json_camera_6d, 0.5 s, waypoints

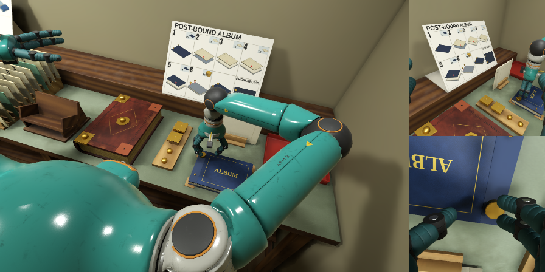R 17 57 785, -7 69 72, -99 -11 0, 41, tips 0 -30 145, 12 29 147, -12 29 146. L -416 -251 603, 91 -19 37, 39 66 -64, 126, tips 0 75 145, 12 -74 147, -12 -74 147. Base. Camera 676, 7 -69 -72
{"right": {"position": [0.017, 0.057, 0.785], "rotation": [-0.081, 0.714, -0.696, -0.994, -0.108, 0.004], "gripper": 0.041, "thumb": [0.000, -0.030, 0.145], "index": [0.012, 0.029, 0.147], "middle": [-0.012, 0.029, 0.146]}, "left": {"position": [-0.416, -0.251, 0.603], "rotation": [0.127, -0.724, -0.678, 0.392, 0.665, -0.636], "gripper": 0.126, "thumb": [0.000, 0.075, 0.145], "index": [0.012, -0.074, 0.147], "middle": [-0.012, -0.074, 0.147]}, "base": [0.000, 0.000, 0.000]}

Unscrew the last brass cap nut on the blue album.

{"right": {"position": [-0.003, 0.045, 0.794], "rotation": [-0.361, 0.655, -0.664, -0.930, -0.309, 0.200], "gripper": 0.042, "thumb": [0.000, -0.030, 0.145], "index": [0.012, 0.029, 0.147], "middle": [-0.012, 0.029, 0.146]}, "left": {"position": [-0.416, -0.251, 0.602], "rotation": [0.127, -0.723, -0.679, 0.392, 0.665, -0.636], "gripper": 0.126, "thumb": [0.000, 0.075, 0.145], "index": [0.012, -0.074, 0.147], "middle": [-0.012, -0.074, 0.147]}, "base": [0.000, 0.000, 0.000]}
